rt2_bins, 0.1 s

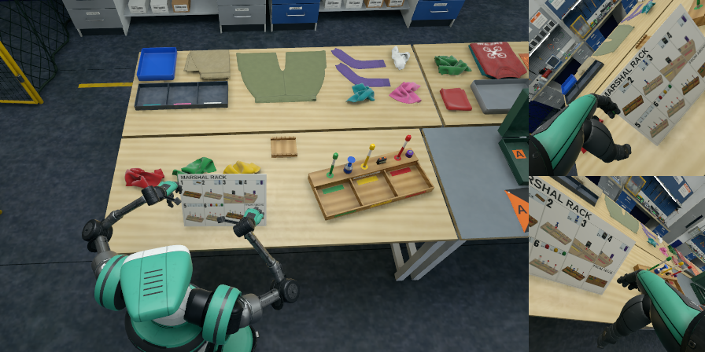R 450 -167 256, 0 0 -100, 100 0 0, 96, tips 15 -12 123, 21 106 124, 4 106 125, -13 107 122, -28 104 102. L 469 191 277, 0 0 -100, -100 0 0, 59, tips 15 -10 124, 24 -84 125, 6 -84 125, -10 -40 66, -22 -39 60. Base. Camera -184 -417 1725, 51 15 -84, 28 -96 0

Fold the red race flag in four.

0 128 128 128 128 128 128 0 128 128 128 128 128 128 128 128 128 128 128 128 128 128 128 128 128 128 128 128 128 96 128 128 128 128 128 128 128 128 128 128 128 128 128 128 128 120 145 128
